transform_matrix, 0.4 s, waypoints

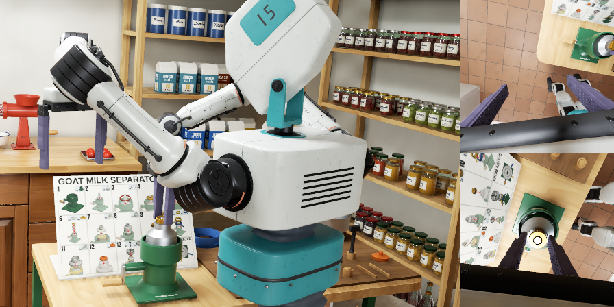R 468 4 1012, 0 0 -100, -99 12 0, 46. L 426 310 1208, 0 0 -100, 0 -100 0, 128. Base. Camera -799 1010 1530, 70 -69 -20, -69 -72 8
right matrix: -0.120 -0.993 0.002 0.468 -0.993 0.120 0.003 0.004 -0.003 -0.002 -1.000 1.012; gripper: 0.046
left matrix: 1.000 0.000 0.000 0.426 0.000 -1.000 0.000 0.310 0.000 0.000 -1.000 1.208; gripper: 0.128
base: 0.000 0.000 0.000

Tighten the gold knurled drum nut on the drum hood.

right matrix: 0.180 -0.984 -0.002 0.468 -0.984 -0.180 0.002 0.004 -0.003 0.002 -1.000 1.012
left matrix: 1.000 0.000 0.000 0.426 0.000 -1.000 0.000 0.310 0.000 0.000 -1.000 1.207
